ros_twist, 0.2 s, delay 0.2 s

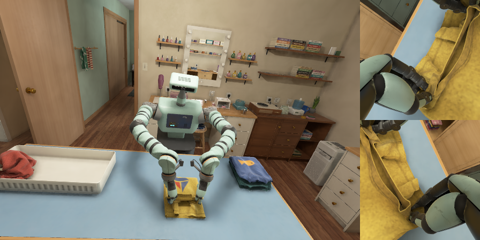R 669 -68 863, -32 -11 -94, 89 31 -34, 0, tips 13 37 102, 15 48 105, 4 47 104. L 667 73 864, -32 11 -94, -89 30 34, 1, tips 14 -36 102, 18 -48 105, 4 -49 105. Base. Camera 1219 -135 1514, -91 12 -41, 8 99 11

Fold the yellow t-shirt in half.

right_twist: {linear: {x: 0.053, y: 0.000, z: -0.039}, angular: {x: 0.00, y: 0.00, z: 0.00}}
right_gripper: {position: 0.001}
right_thumb: {thumb_x: 0.000, thumb_y: 0.000, thumb_z: 0.000}
right_index: {index_x: 0.000, index_y: 0.000, index_z: 0.000}
right_middle: {middle_x: 0.000, middle_y: 0.000, middle_z: 0.000}
left_twist: {linear: {x: 0.050, y: 0.001, z: -0.044}, angular: {x: 0.00, y: 0.00, z: 0.00}}
left_gripper: {position: 0.000}
left_thumb: {thumb_x: 0.000, thumb_y: 0.000, thumb_z: 0.000}
left_index: {index_x: 0.000, index_y: 0.000, index_z: 0.000}
left_middle: {middle_x: 0.000, middle_y: 0.000, middle_z: 0.000}
cmd_vel: {linear: {x: 0.000, y: 0.000}, angular: {z: 0.00}}
